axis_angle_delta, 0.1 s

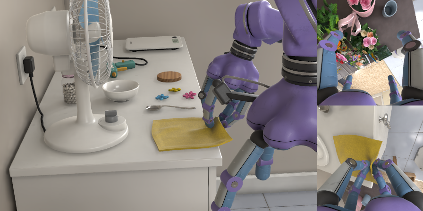R 636 -349 846, 35 -7 -94, -51 82 -25, 4, tips 0 -13 177, 13 1 178, 3 10 176, -11 -4 176. L 736 258 990, 0 0 -100, 0 -100 0, 195, tips 0 110 179, 110 0 179, 0 -110 179, -110 0 179. Camera 1038 788 1376, -21 -91 -37, -97 24 -4

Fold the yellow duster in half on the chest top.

right position: 0.6 -0.3 1.8; rotation: 0.00 0.00 1.00 1.0; gripper: 0.0; thumb: 0.0 1.9 -1.3; index: -3.0 -0.1 -2.2; middle: -0.3 -2.8 -2.0; ring: 2.6 0.4 -1.9
